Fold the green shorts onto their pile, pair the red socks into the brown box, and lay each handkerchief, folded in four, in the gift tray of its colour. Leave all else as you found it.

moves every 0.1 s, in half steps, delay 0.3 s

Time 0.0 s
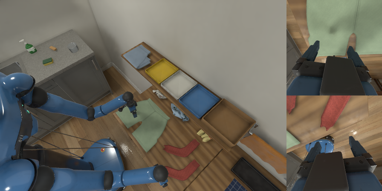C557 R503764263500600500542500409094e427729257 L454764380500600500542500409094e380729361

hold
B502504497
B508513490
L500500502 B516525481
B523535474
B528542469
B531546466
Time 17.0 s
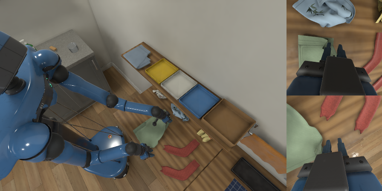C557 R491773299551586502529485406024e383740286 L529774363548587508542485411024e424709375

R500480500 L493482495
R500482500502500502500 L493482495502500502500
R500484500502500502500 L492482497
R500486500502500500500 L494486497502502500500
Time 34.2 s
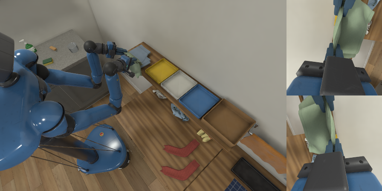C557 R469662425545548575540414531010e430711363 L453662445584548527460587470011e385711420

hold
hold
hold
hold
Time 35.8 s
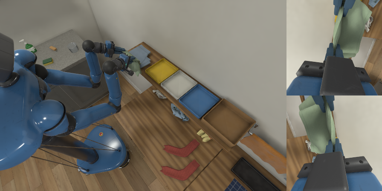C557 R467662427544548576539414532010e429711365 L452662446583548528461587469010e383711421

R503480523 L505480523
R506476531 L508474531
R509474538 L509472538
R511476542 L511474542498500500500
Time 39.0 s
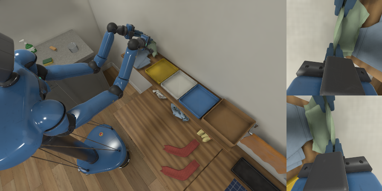C557 R497666475545546577538412530010e436689378 L481666495584546529462587470010e385694442

R465526473502500498500 L467526472503500496500
R467528474503500496500 L467528474503500496500
R469530474503500496500 L467528474503500496500
R469530476504500497500 L469530476504500497500
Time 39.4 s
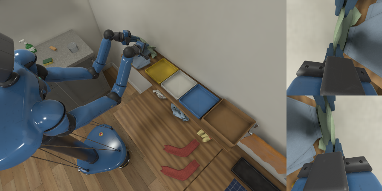C557 R490673469546543577536411529010e430701373 L474672489585544530464589471010e380704438

R469530476505500495500 L469530476505502495500
R469530476505500495500 L469530474503502494500
R469530476505500495500 L467530474503500494500
R469530474505500495500 L469530474505500495500
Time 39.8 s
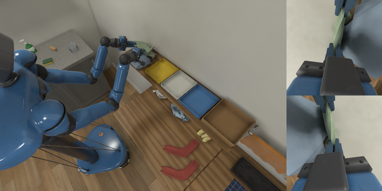C557 R483679463547540578533409526010e425711368 L467679483586541531467591474010e373714432

R471528474503500494500 L471530476504500497500
R473524478503500496500 L473526478504500497500
R480520485503500496500 L480520483503500496500
R487514490 L487512490
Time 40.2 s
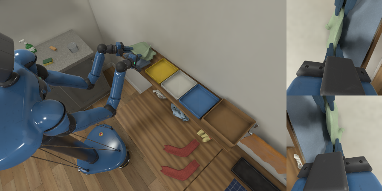C557 R476686458549535580529407523010e418720360 L460686477588536531471593476010e364723426

R495506495 L495506495
R498504498 L498504500500500500500
L500502500
hold
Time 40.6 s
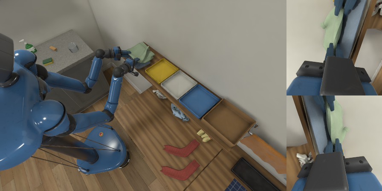C557 R471691454550532580526406521010e414725355 L455690474589533532473594478010e358728421

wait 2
R496502497 L498500498
R495502495 L496500497
R493502495 L493500495
R491500493 L491500493
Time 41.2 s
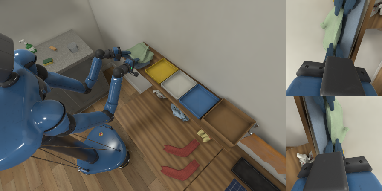C557 R471691454550532580526406521010e414725354 L455691474589533532473594478010e358728421

R491500493500500502505 L491498493500500500504
R493498495502500500500 L493498495
R493496495502500498515 L494496497500500498514
R495494495503500496506 L496492497503500496505
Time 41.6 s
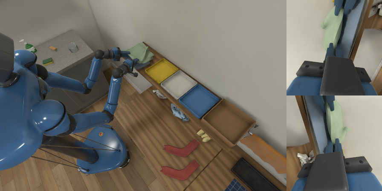C557 R470691453550532580526406521010e413726354 L454691473589533532473594479010e357729420

R497496496503500496507 L496496499502500498504
R499496496503500496500 L496494499503500496500
R499494496503500496506 L496490499505500495512
R499490496503500496500 L496492499
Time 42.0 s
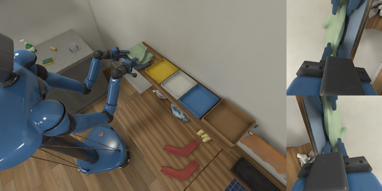C557 R469690452551530581525405519023e412726353 L453689472589531533475595480023e356729420

L498494500502500498500
L498496500
hold
hold
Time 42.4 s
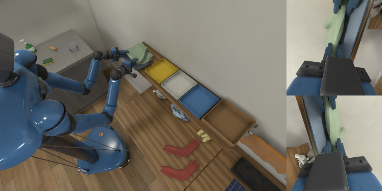C557 R469689451551527582522404518027e411727352 L452688472590528533477596482025e355730419

hold
R497498496 L496498497
R493498491 L491498495
R490498487 L483498492
R486496480 L477496491
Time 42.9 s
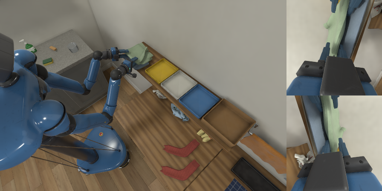C557 R468688451551526582522404517030e411727352 L452688472590527533478596483029e355730419

R483494476 L473496488
R481494475500500500505 L474496486500500500505
R481496475 L474496486
R483496476 L473496488
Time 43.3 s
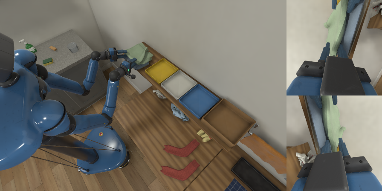C557 R466688447551526582522404517030e410728350 L448687470590527533478596482029e353731418

R483496476498500502500 L471494488498500502500
R483494478497500504500 L473494488497500504500
R483494476497500506500 L473494488497500506500
R483494476496500503500 L473494488495500505500
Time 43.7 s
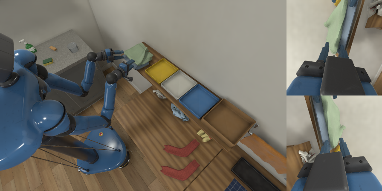C557 R462687442551527582522404518035e408730347 L442687467590527533478596482034e350733416

R485494478496500503500 L475494489
R484496480497500504505 L477496489497500504506
R488496484 L481498491
R493498491498500502500 L489496494
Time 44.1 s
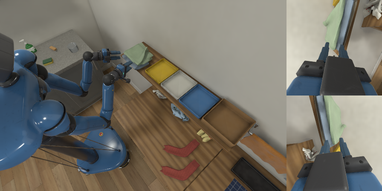C557 R458685437551530581525405520035e407731346 L436685465589531533475595480034e349733417

R497498496 L494498497
hold
hold
hold
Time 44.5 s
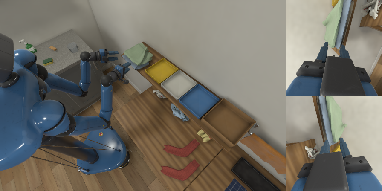C557 R456685434550532580527406521040e407731345 L433684463589533533473594479040e348733416

hold
R500498500
hold
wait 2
R501494506498500502500 L498502502496498501500
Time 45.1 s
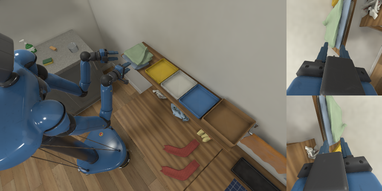C557 R456685434550533580527406521040e407731346 L433685463589533533473594479040e348733416

R502486512496502503490 L494506501494498501500
R503476521491506507500 L490514503492496503500
R504468531487508508481 L483522504487492504500
R507464537485510510500 L481524506483490504500
R511464542482512512481 L479526503483490506500
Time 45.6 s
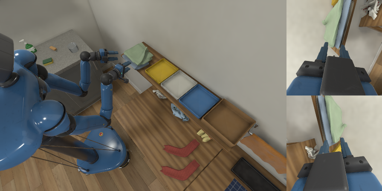C557 R457683435550535579528407523040e408730349 L432685463588534533473593476040e348733417

R514472546482512514500 L480530497481490506500
R518480549482512514500 L481536493481488506500
R522490551482510512500 L483538492481488508500
R523498553485508510500 L485538490483490508500
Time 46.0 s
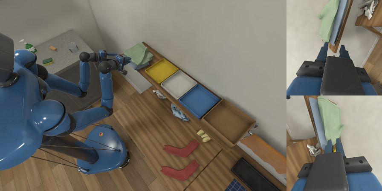C557 R458676443552547571537412531010e412718365 L428691464585541534472589464040e346734415

R525504554487506506500 L485536488485490508500
R527504554487506506503 L486536486485490508500
R529502552489506507500 L485536488485490506500
R530504550489504507500 L486538486483490506500
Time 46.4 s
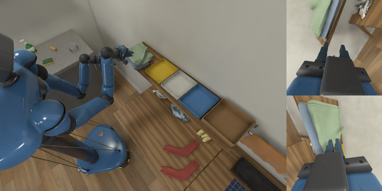C557 R463674455553561559548421539010e416704378 L424699463580550535471581450040e343736412

R532506551489504507497 L486538486483490506500
R536506549489506507487 L486538486485490506500
R540508546489506507500 L486540484485490508500
R541510542489506505500 L484542482483490508500
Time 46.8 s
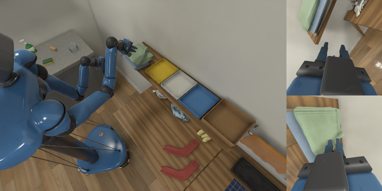C557 R469675466551569551553428544013e419692385 L421707460574558534472573438040e340737409

R538518533494502503500 L486538482485490506500
R535526527 L490532485489492507500
R526526518 L493522489493494505500
R519520509 L497514492496496503500
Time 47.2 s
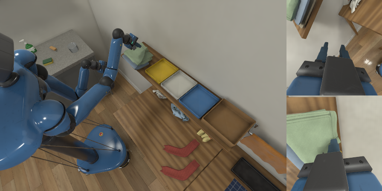C557 R477677477550576541559435548000e423677391 L418716456568566532474563427040e336738405

R512510500 L497510494496498501500
R509504495 L497506496
R509504491 L496504497
R510504487 L497504496498500502500
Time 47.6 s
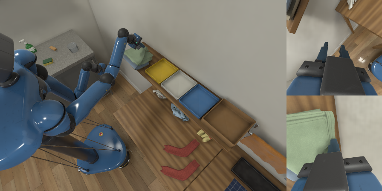C557 R483682481549577541559436548000e425672391 L416722454564570532475558422040e334739403

R512504485 L497506494496498501500
R512506487 L499508494
R512506487 L499510494498498502500
R510506487 L497508492498498502500
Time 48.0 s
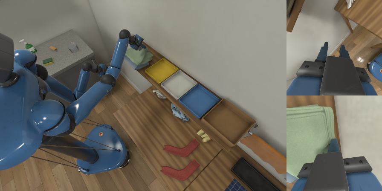C557 R485683479550576541559435548000e426674390 L415723453564571531475556421040e333739402

R510508487 L497508492498498502500
R510510487 L497510494496498501500
R510510487 L499512494
R509510489 L501510492496498501500
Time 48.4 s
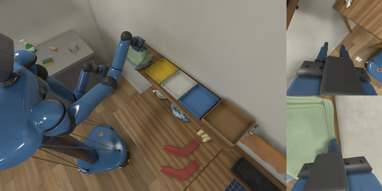C557 R488684476549576541559436548000e428677389 L415725452562572530476554419040e332739401

R509510489 L501510490
R508510489 L503510490498498502500
R505508491 L503508492496498501500
R505506493 L501506496
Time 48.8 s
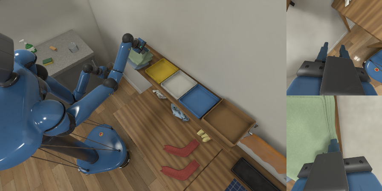C557 R490687474550576541559435548000e429680387 L415728450561574529477552418040e331739400

L500504498
L500502498
R497492496 L501504496
R493482489 L501508496498498502500
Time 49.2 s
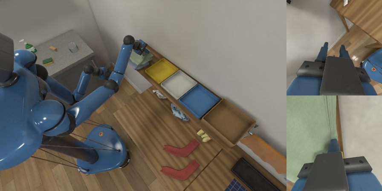C557 R492689472550576541559435548000e430682386 L415729449560575528477550416040e330739400

R492472485 L499510494496498501500
R490464481 L499512490496498501500
R488462480 L499514490496498503500
R488464480 L501514492496498503500
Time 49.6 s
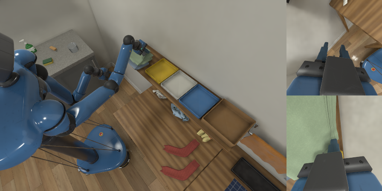C557 R491687471550576541559435548000e430682385 L416731448560575528478549416040e330739399

R490468485 L501510494496498501500
R493476489 L501508494
R497488494
hold
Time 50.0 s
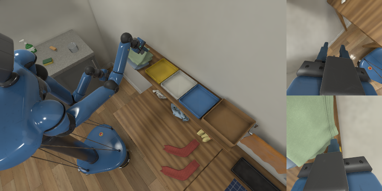C557 R489679466550576542559435548000e430682385 L416734446558577526478545414040e329740399

L500500500
hold
hold
B501495500
R498498500 B502487500
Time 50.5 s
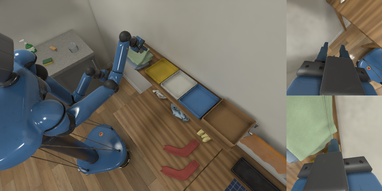C557 R488676465550576541559436548000e430681386 L416735445558578525478545413040e329740398

B503478500
B504469500
B505460500
B506453500
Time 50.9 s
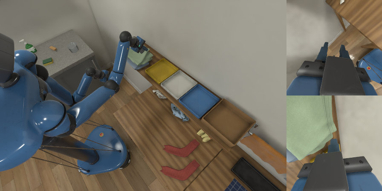C557 R490676463550576541559435548000e432681384 L418735444558578525478544413040e331740397

B507447500
B508442500
B509438500
B509435500
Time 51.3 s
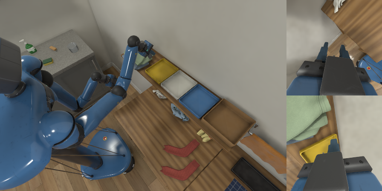C557 R504676450550576541559435548000e444681372 L432735430558578525478545413040e343740385

B509433500
B509432499
B509433500
B509436500
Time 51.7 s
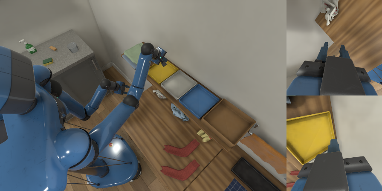C557 R525676431550576541559436548000e464681354 L453735411558578525478544413040e363740366

B508439500
B508443500
B507449500
B506456500
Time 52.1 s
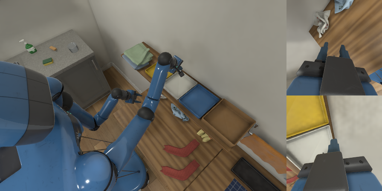C557 R547676410550576541559435548000e486681333 L474735390558578525478545413040e384740346

B505464500
B504472500
B502481499
B501490500
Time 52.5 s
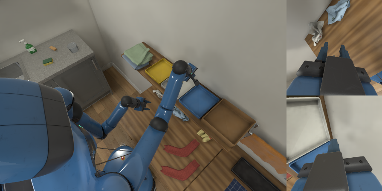C557 R563676395549576541559436548000e502681317 L491735375557578526478545413040e401740330

hold
hold
hold
hold
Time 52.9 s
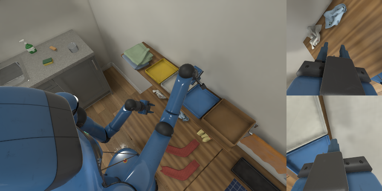C557 R568676390549576542559436548000e509681311 L496735370557578526478545413040e408740324

hold
hold
hold
hold
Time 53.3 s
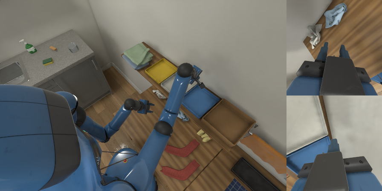C557 R567676391550576541559436548000e509681311 L495735371558578525478545413040e408740324

hold
R496498487504502501500 L501502496
R492498469508506501500 L502504488498500500500
R487500448512510500500 L501508478496502501500
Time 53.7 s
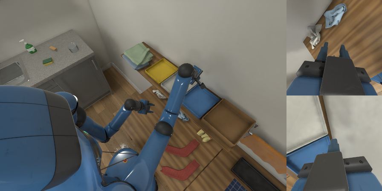C557 R567676390550576541559436548000e509681311 L495735371558578525478545413040e408740324

R481498433516512500514 L500510472496502501500
R478500420520514501507 L500512466494502501500
R479500413522516501500 L503514462494502503500
R480504409522518501500 L505516458494502503500
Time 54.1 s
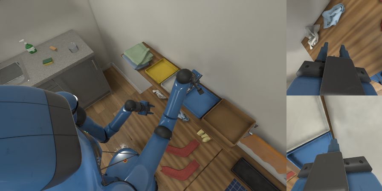C557 R565676382552573544562432540000e508688308 L495736368557579523477543413040e407740323

R482504409522520501495 L508518455494504501500
R486506409524520501500 L506518452492504501500
R488506410524520501500 L506518450492504503500
R490514408521520507500 L509518447492506503500
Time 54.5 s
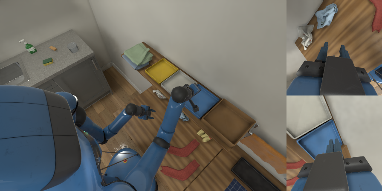C557 R560676363557565549566427520004e505704299 L496740359556580519475538411040e405740322

R496522409519520513507 L511518445490508501500
R499534413514518516500 L513518443490510501500
R500544419512518518500 L513516443492510503500
R502554424512516518500 L513516443492510503500
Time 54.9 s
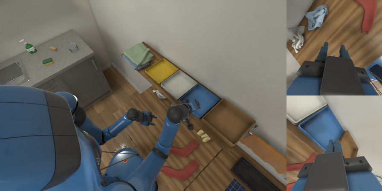C557 R557678343563558551569428497015e503716288 L498744348556582512471532410040e403740320

R503562428512516516505 L513514443490510501500
R503566432512516516500 L513514443490508501500
R504568436512516518500 L513516443492508501500
R506570440512516518500 L514516441492510501500
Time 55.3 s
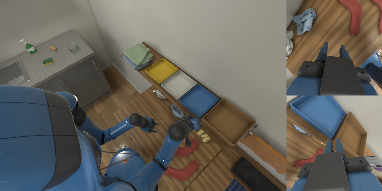C557 R558689326562561550576438481021e501725275 L501748335555584502464526410040e402740320

R508574442510516515506 L514516439492510501500
R509576445508514517500 L514518437492510503500
R509578447507514521500 L515518433492510503500
R509582449503514525500 L515518429492512503500
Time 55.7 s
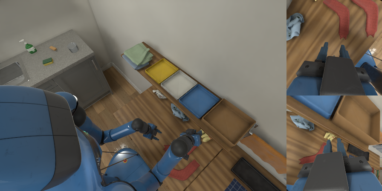C557 R559704312560564548580451466026e494734258 L505751322554584493458520411040e402740320

R508584451501514526504 L513520429493512505500
R508586455499512526500 L513522431493510507500
R507586459499512524500 L515522431493510505500
R509586463499512524500 L513522433493510505500
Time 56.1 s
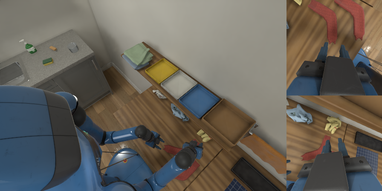C557 R561722300553572545583466456031e484738246 L508756307551585484450513414040e405740320

R506586467499512524500 L511522435495510505500
R506588469499512524500 L512524437495510505500
R508590471499512524505 L512526441493510505494
R509590475499512522500 L511532443494508503500
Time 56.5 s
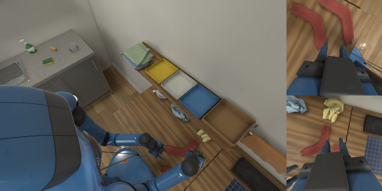C557 R563741291542581540584482448031e479739241 L511761292545586477444507418040e410739318

R511588481498510518500 L513538447496506503500
R510584487496508514500 L514544457496504503500
R509576491497506508500 L511548465
R508558497497504504500 L507538475
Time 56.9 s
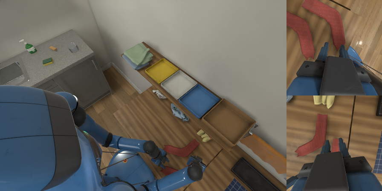C557 R565761286531588536581496441031e477740239 L514768279541587471438502421034e415739316

R506538499497504504500 L504526484
R502516498 L501512494
R500504500
L498500500
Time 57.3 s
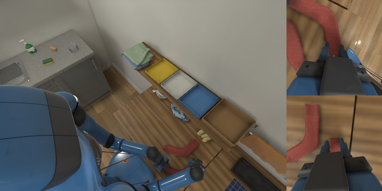C557 R567777284526590533578500438036e477740239 L516777272539587469437500422034e418738315

hold
hold
R500506500 L500506500
R500512498 L500514500
R500516498 L500516500
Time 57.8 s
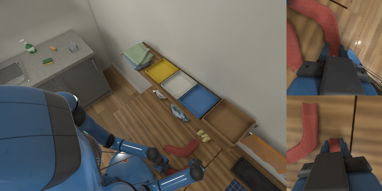C557 R567778284526591533578500437036e477740239 L516778272539586469437500422034e418738314

R500514500 L498516500
R500510500 L498512502
R500508500 L500506500
R500506500 L500504500
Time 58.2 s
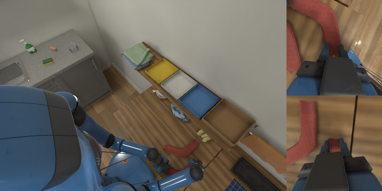C557 R567781284526591533578500437036e477740239 L516781272539586469437500422034e417738315

R500504500 L500506500
R500504500
R500506500500500500494 L500506500500500502494
hold
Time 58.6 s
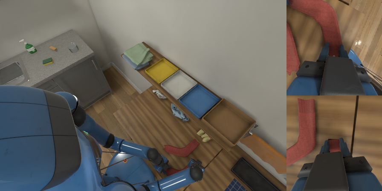C557 R567782284526591533578500437036e477740239 L516782272539586469437500422034e417738315

hold
hold
hold
L500504500
